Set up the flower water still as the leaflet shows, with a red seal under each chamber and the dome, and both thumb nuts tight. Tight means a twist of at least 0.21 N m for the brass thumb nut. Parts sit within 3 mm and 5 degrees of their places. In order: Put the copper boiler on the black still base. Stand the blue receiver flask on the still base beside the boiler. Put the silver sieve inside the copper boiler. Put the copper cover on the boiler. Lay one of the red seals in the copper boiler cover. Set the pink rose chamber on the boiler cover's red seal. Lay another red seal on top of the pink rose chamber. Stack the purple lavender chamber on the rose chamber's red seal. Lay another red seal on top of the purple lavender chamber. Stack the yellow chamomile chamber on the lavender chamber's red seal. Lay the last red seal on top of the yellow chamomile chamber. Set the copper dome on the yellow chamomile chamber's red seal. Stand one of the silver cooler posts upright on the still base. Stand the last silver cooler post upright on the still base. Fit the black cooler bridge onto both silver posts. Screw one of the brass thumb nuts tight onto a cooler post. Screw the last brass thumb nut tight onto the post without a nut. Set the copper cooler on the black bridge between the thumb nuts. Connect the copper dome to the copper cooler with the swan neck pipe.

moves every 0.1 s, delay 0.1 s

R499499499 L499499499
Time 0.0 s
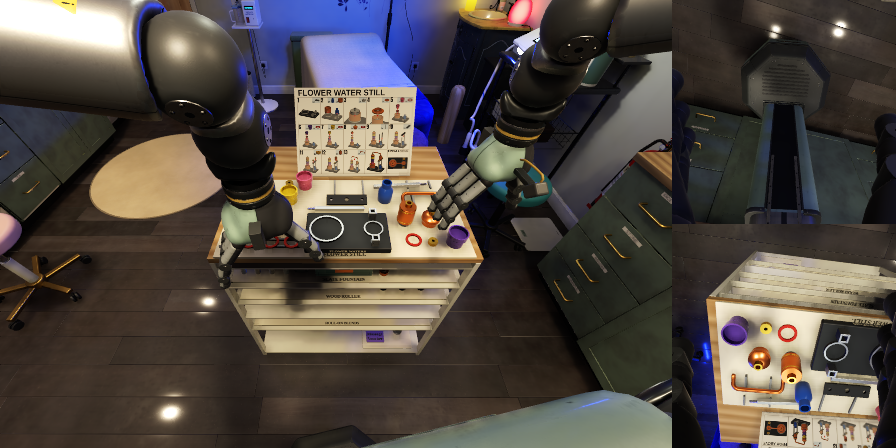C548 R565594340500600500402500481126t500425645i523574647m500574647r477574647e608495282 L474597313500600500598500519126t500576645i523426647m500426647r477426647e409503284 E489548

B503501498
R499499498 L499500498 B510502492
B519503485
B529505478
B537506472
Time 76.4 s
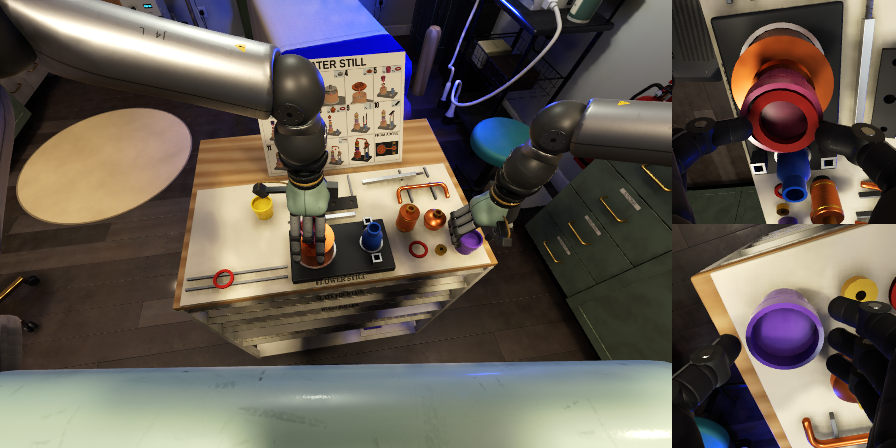C558 R582649333500600499400500505055t500463645i523535646m500535646r477535647e628542287 L487626328500600500505500600040t500530629i523421645m500472631r477422645e421525314 E499557

R500506499t500508499i500497500m500497500r500497500 L491490495500498500500t500504500i500487493m500496500r500487492
Rt500512497i500495499m500493499r500495499 L482495490500494500500t500501500i500483489m500499499r500483489
Rt500516497i500492499m500491499r500492499 L469503484500491499500t500504501i500483489m500497500r500484489
Rt500513497m500490499 L458510480500489499500t500505504m500496504r500489492
Rt500515497i500493499m500485498r500493499 L451517479500487500500i500492494r500493495
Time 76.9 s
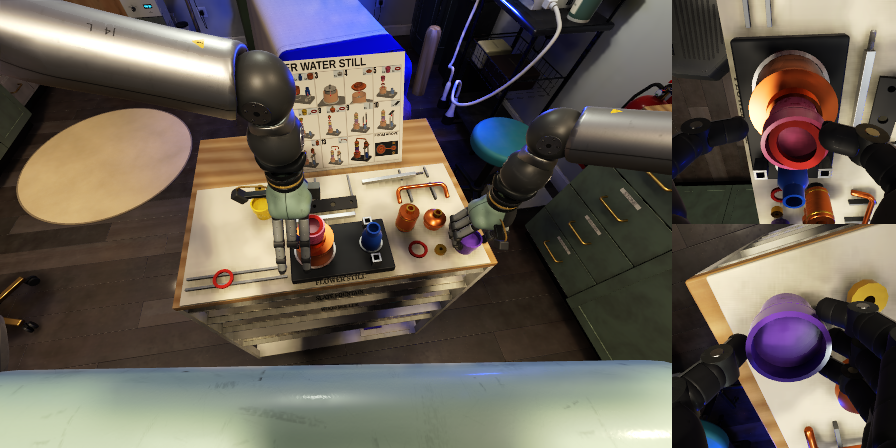C558 R583651333500600500400500505050t500469644i523530646m500536647r477530646e628544287 L477625323500600500495500600046t500532629i523404634m500469631r477405635e412525311 E499557

Ri500493499 L450522481500487500500i500496496m500497503r500495497e459515483
Rm500484498 L452526482500488500500i500497497r500496497e461517481
R500498499 L453529483500488500500e460520478
R500492499 L454530486500488500500i500496496e463521476
R498486499 L455529489500488500500i500496496
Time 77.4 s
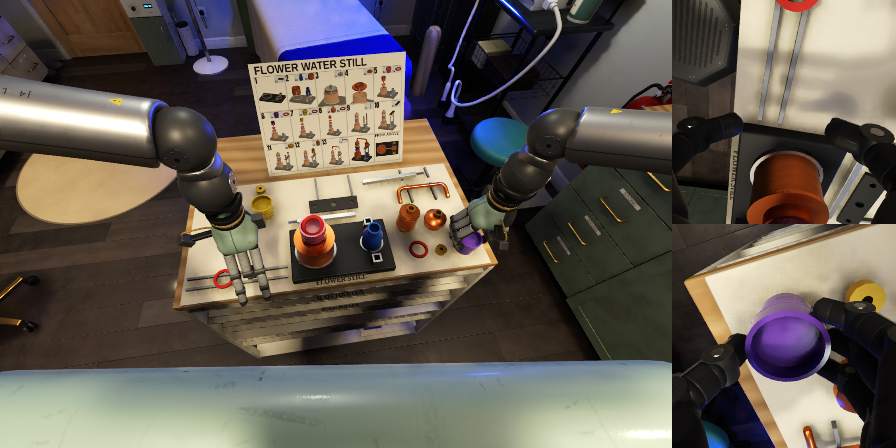C558 R583650333500600500400500505049t500468644i523528646m500535647r477528646e628544287 L452639314501600500472500596054t500537633i523401632m500465635r477398630e389534301 E499557

R489482499 L461523491500489500500
R479480498 L467517491500490501500
R465473497500498500500 L476510493500493501500
R455467497500497500500 L486505496500496500500
R450465498500495500500e471477526 L493502498
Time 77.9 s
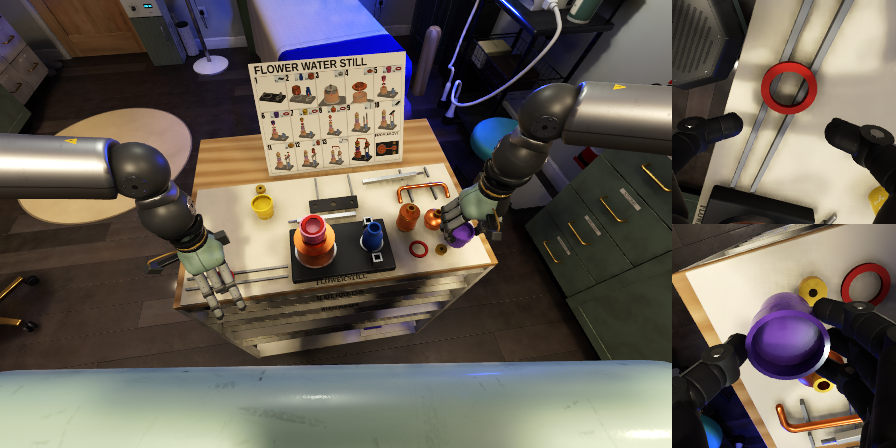C558 R571639333500600500400500503049t500468644i523528646m500535647r477528646e626539290 L435649310500600500455500590054t500536633i523401632m500465635r477398629e374542289 E499557

R448465498500493500500e465467526
R449465497500489500500e463467523
R449466496500486500500e463474521
R448470495499483500500e459475520
R445475494499480500500e453471518
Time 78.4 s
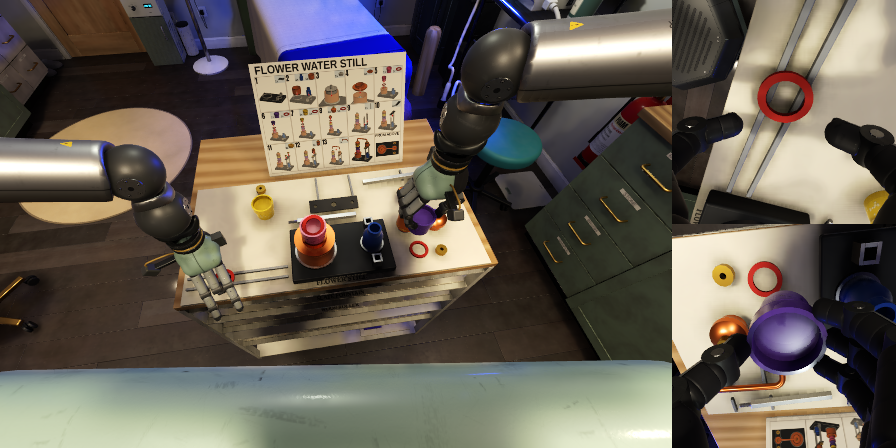C558 R544621332500600500401500484049t500468644i523528646m500535647r477528646e609525302 L434649310500600500455500589054t500536633i523401632m500465635r477398629e373543287 E499557

R442480495500478501500e449475516
R440483495500477501500e448483515
R439488496500477500500e446490515
R440492496500478500500e444493513
R443494495500480501500e448496509
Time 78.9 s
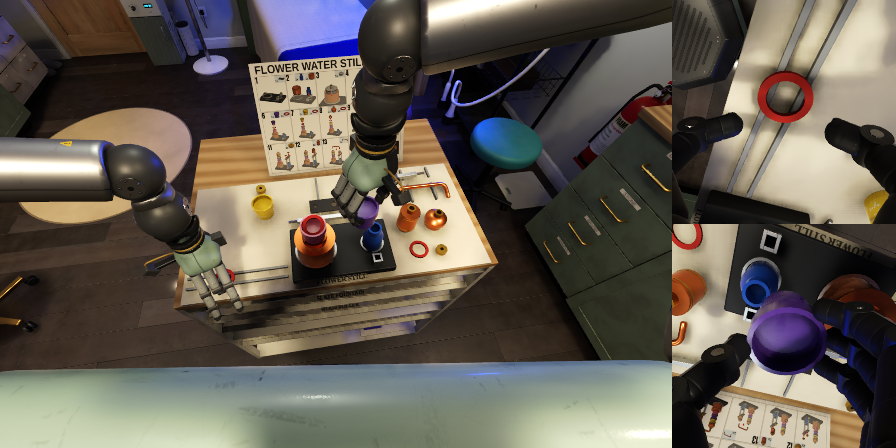C558 R511612330501600500416500445049t500468644i523528646m500535647r477528646e581513311 L434649310500600500455500589054t500536633i523401632m500465635r477398629e373542287 E499557

R448495495500482501500e452497505
R460497495500486501500
R472500496501490501500
R486505497501494501500
R496508498 L502499499
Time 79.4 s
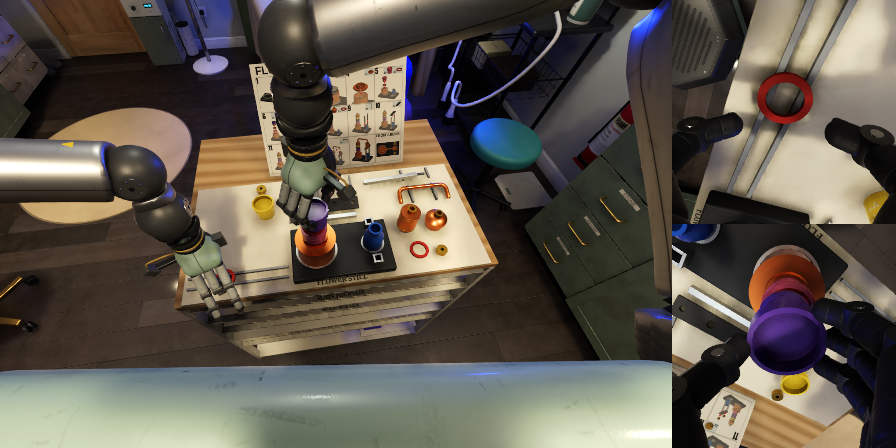C558 R489611328500600500434500425049t500468644i523528646m500535647r477528646e558512313 L434650310500600500455500589054t500536633i523401632m500465635r477398629e374543287 E499557

R501506499
R501502499500500500500
hold
hold
hold
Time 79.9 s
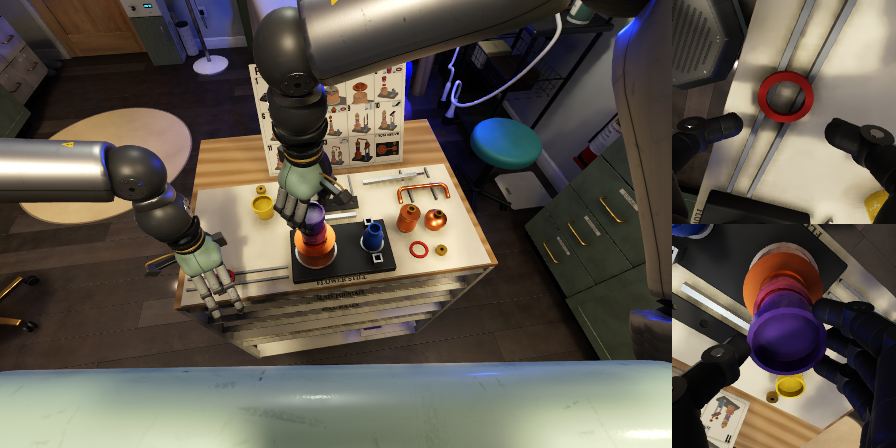C558 R488614327500600500435500424049t500468644i523528646m500535647r477528646e556513314 L434650310500600500455500589054t500536633i523401632m500465635r477398629e374543287 E499557

R502499499
R503499499 L502499499
R504499499 L503499499
hold
hold
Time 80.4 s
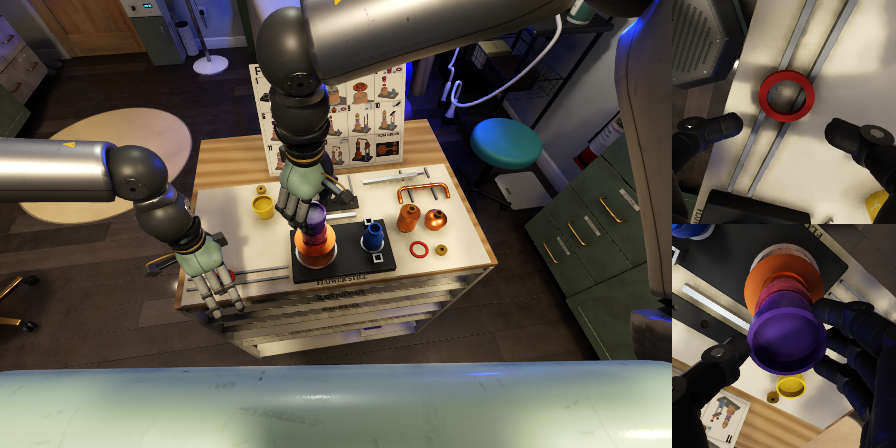C558 R489614328500600500435500424049t500468644i523528646m500535647r477528646e557513314 L434650310500600500455500589054t500536633i523401632m500465635r477398629e374543287 E499557

hold
R501500500499500501500
R501500500498500502500
R502501500
R501503500500500501500
R501504499500500501500
